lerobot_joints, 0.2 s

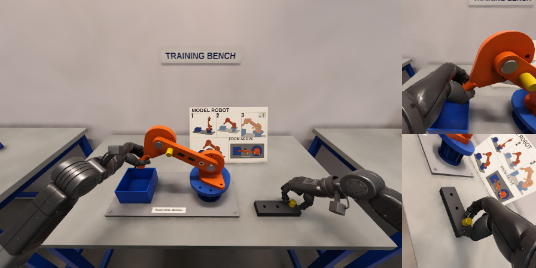R joints 21 68 -17 108 81 -62 -19, 443 -347 852, 0 0 -100, 77 63 0, 29, tips 15 25 124, 24 69 125, 6 69 126, -10 40 66, -22 39 59. L joints 32 46 -18 125 35 -65 71, 527 200 996, 41 -55 -73, -91 -32 -26, 13, tips 15 -35 123, 20 -61 125, 5 -65 124, -12 -72 121, -29 -67 109. Torso joints 258. Base. Head 0 29. Camera 119 -1 1368, 84 0 -54, 0 -100 0
{"right_j1.pos": 21.0, "right_j2.pos": 67.8, "right_j3.pos": -17.3, "right_j4.pos": 107.6, "right_j5.pos": 81.0, "right_j6.pos": -61.7, "right_j7.pos": -18.6, "right_grip.pos": 30, "right_thumb_x.pos": 15.0, "right_thumb_y.pos": 25.0, "right_thumb_z.pos": 124.5, "right_index_x.pos": 24.1, "right_index_y.pos": 69.1, "right_index_z.pos": 125.4, "right_middle_x.pos": 6.2, "right_middle_y.pos": 68.7, "right_middle_z.pos": 125.8, "right_ring_x.pos": -9.6, "right_ring_y.pos": 40.2, "right_ring_z.pos": 65.8, "right_little_x.pos": -21.7, "right_little_y.pos": 39.1, "right_little_z.pos": 59.3, "left_j1.pos": 32.4, "left_j2.pos": 45.7, "left_j3.pos": -18.1, "left_j4.pos": 124.9, "left_j5.pos": 35.0, "left_j6.pos": -65.5, "left_j7.pos": 70.9, "left_grip.pos": 14, "left_thumb_x.pos": 15.2, "left_thumb_y.pos": -34.9, "left_thumb_z.pos": 123.4, "left_index_x.pos": 20.4, "left_index_y.pos": -61.2, "left_index_z.pos": 124.8, "left_middle_x.pos": 4.7, "left_middle_y.pos": -65.4, "left_middle_z.pos": 124.0, "left_ring_x.pos": -12.2, "left_ring_y.pos": -72.0, "left_ring_z.pos": 121.1, "left_little_x.pos": -28.6, "left_little_y.pos": -66.7, "left_little_z.pos": 108.9, "t1.pos": 257.6, "forward.pos": 0.0, "left.pos": 0.0, "turn_left.pos": 0.0, "pan.pos": -0.1, "tilt.pos": 28.7}

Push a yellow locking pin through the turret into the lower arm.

{"right_j1.pos": 20.9, "right_j2.pos": 67.9, "right_j3.pos": -17.2, "right_j4.pos": 107.6, "right_j5.pos": 81.0, "right_j6.pos": -61.6, "right_j7.pos": -18.7, "right_grip.pos": 25, "right_thumb_x.pos": 15.0, "right_thumb_y.pos": 29.0, "right_thumb_z.pos": 124.5, "right_index_x.pos": 24.1, "right_index_y.pos": 65.1, "right_index_z.pos": 125.5, "right_middle_x.pos": 6.2, "right_middle_y.pos": 63.7, "right_middle_z.pos": 125.8, "right_ring_x.pos": -9.7, "right_ring_y.pos": 40.1, "right_ring_z.pos": 65.8, "right_little_x.pos": -21.5, "right_little_y.pos": 39.0, "right_little_z.pos": 59.3, "left_j1.pos": 32.4, "left_j2.pos": 45.9, "left_j3.pos": -17.9, "left_j4.pos": 124.8, "left_j5.pos": 35.7, "left_j6.pos": -65.3, "left_j7.pos": 70.9, "left_grip.pos": 0, "left_thumb_x.pos": 19.5, "left_thumb_y.pos": -66.8, "left_thumb_z.pos": 107.4, "left_index_x.pos": 19.9, "left_index_y.pos": -43.6, "left_index_z.pos": 117.8, "left_middle_x.pos": 4.9, "left_middle_y.pos": -58.5, "left_middle_z.pos": 122.2, "left_ring_x.pos": -11.8, "left_ring_y.pos": -67.1, "left_ring_z.pos": 120.4, "left_little_x.pos": -21.7, "left_little_y.pos": -67.3, "left_little_z.pos": 108.6, "t1.pos": 257.7, "forward.pos": 0.1, "left.pos": 0.0, "turn_left.pos": 0.0, "pan.pos": -0.1, "tilt.pos": 28.7}
